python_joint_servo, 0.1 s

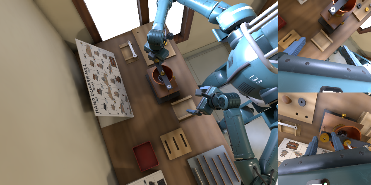R joints 87 62 -76 118 -86 100 26, 394 -257 198, 0 0 -100, -51 86 0, 41. L joints 100 37 -83 139 -98 73 -129, 317 17 238, 28 -41 -87, -82 -58 0, 110. Torso joints 379. Base. Camera 576 215 1241, -3 -31 -95, -93 37 -9
right.servo_j([1.513, 1.074, -1.326, 2.057, -1.503, 1.750, 0.452])
right.gripper.move(0.041)
left.servo_j([1.741, 0.640, -1.452, 2.423, -1.711, 1.268, -2.247])
left.gripper.move(0.110)
torso.move(0.379)
base.move(0.000, 0.000, 0.000)

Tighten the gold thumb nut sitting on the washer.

right.servo_j([1.503, 1.072, -1.314, 2.056, -1.505, 1.756, 0.182])
